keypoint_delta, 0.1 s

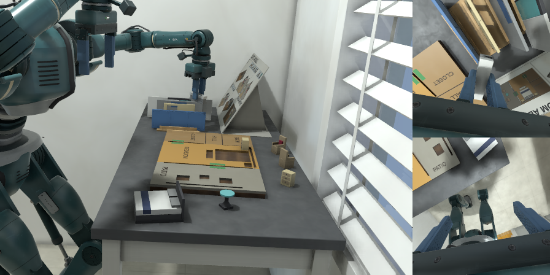R -236 164 991, 0 100 0, -24 0 -97, 110. L -6 346 1578, -1 100 5, 71 -3 71, 19. Base. Camera 487, 2 31 95, 100 -7 0

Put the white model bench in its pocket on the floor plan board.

R500500500 L507500448498500491506500512 B500500500
